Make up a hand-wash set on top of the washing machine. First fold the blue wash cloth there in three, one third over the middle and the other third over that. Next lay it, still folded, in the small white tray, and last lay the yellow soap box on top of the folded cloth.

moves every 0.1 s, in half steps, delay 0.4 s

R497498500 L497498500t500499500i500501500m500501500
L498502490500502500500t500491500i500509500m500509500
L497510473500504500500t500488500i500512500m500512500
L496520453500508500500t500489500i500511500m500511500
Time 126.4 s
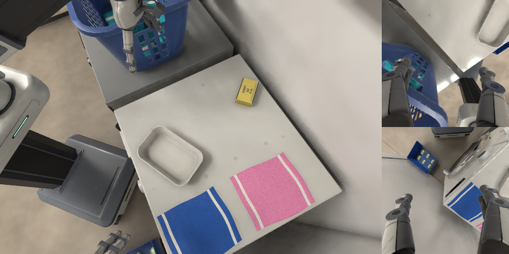C569 R448623215500600500532500595126t500425646i512574647m488574647e424568220 L461605349500600500467500405126t500575645i512426647m488426647e438554346

L496528436500510500500t500492500i500511500m500511500
L495534428500510500500t500493500i500511500m500511500
L497536427500512500500t500494500i500511500m500511500
L497536427500512500500t500494500i500511500m500511500
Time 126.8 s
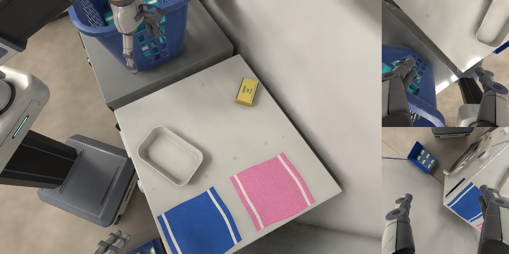C569 R448623215500600500532500595126t500425646i512574647m488574647e424568220 L461606346500600500465500406112t500565646i512436647m488436647e438555344

L497536427499512499500t500494500i500511500m500511500
L497536427499512499500t500493500i500504500m500504500
L495538428500514500500t500492500i500504500m500504500
L497542429500512500500t500491500i500503500m500503500
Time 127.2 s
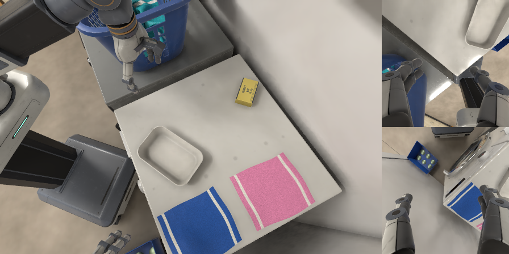C569 R448623215500600500532500595126t500425646i512574647m488574647e424568220 L461614332500600500458500409091t500556646i512449647m488449647e438561332

L497546432499510499500t500499500
L496550436499508499500t500488499i500513499m500513499
L496554439t500498500i500501500m500501500
L497558443500504500500t500498500
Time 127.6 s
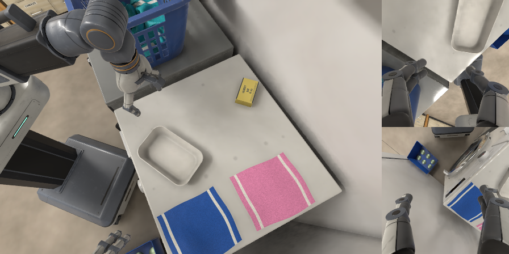C569 R448623215500600500532500595126t500425646i512574647m488574647e424568220 L461622317500600501450500413075t500548646i512456647m488456647e437568320

L498562449500506500500t500502500
L497554456
L497538468499504499500
L498520482
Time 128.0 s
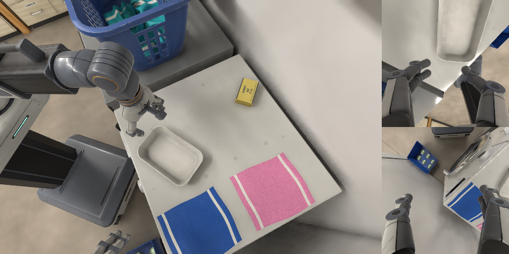C569 R448623215500600500532500595126t500425646i512574647m488574647e424568220 L461633303500600500446500416061t500541646i512463647m488463647e437576309

L497508494
hold
hold
hold
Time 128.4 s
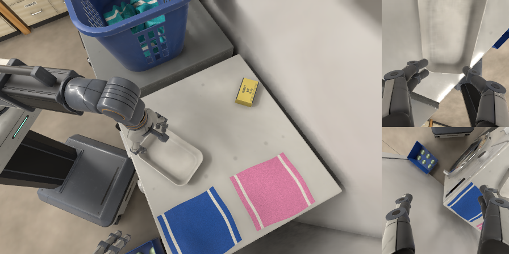C569 R448623215500600500532500595126t500425646i512574647m488574647e424568220 L461644295500600500443500418066t500542646i512459647m488459647e437586302

hold
hold
L497494500
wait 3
L514506491
